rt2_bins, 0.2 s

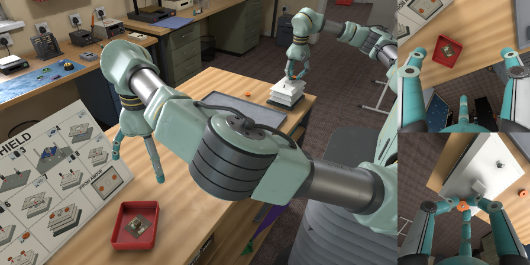R 451 -476 104, 0 1 -100, 100 3 0, 18, tips 0 -18 146, 14 6 146, -11 14 146. L 579 327 221, 0 0 -100, 0 -100 0, 142, tips 0 82 147, 71 -41 147, -71 -41 147. Base. Camera 208 635 655, 45 -64 -62, -84 -54 -5

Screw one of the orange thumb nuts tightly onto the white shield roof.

0 128 129 128 128 128 127 250 128 129 127 128 129 129 128 126 128 128 129 128 128 128 128 0 128 128 128 128 128 128 128 128 128 128 128 128
